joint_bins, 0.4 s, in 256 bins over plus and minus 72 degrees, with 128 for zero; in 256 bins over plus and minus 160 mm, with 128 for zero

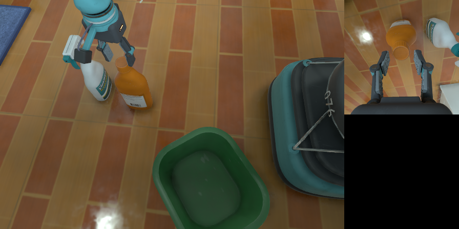R joints 6 53 80 0 48 95, 723 -70 273, 0 0 -100, 98 -19 0, 50. Torso joints 55. Camera 538 256 711, 7 -37 -92, -100 -9 -4

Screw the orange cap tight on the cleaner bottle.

128 128 128 128 128 128 69 128
